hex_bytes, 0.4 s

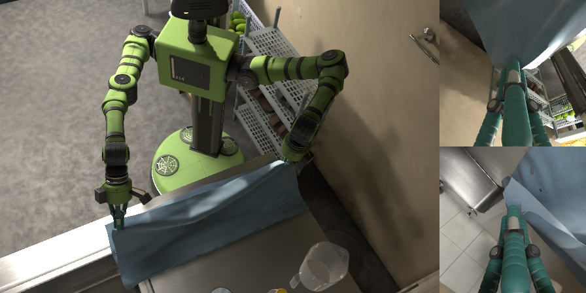R -241 1129 437, -1 81 -59, -19 58 79, 4. L 286 1126 670, 0 99 11, -98 2 -18, 4. Camera 2169, 4 84 54, 100 -5 0

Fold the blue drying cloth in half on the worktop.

85AB209125667887F5FAE63589CAD97DF89E7EEFA9
